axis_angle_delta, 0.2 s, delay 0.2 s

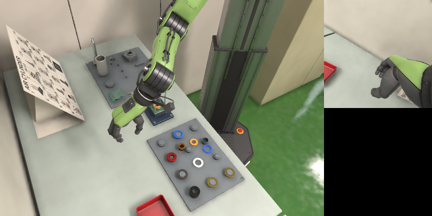R 525 -482 200, 0 0 -100, 42 -91 0, 41, tips 15 19 124, 24 75 125, 6 75 126, -10 40 66. Base. Camera 979 -386 881, -64 1 -77, -3 100 3

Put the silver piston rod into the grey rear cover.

position: -0.1 -0.2 0.0; rotation: 0.86 -0.44 0.27 0.2; gripper: 4.1; thumb: 0.0 0.0 0.0; index: 0.0 0.0 0.0; middle: 0.0 0.0 0.0; ring: 0.0 0.0 0.0
base: 0.0 0.0 -8.9
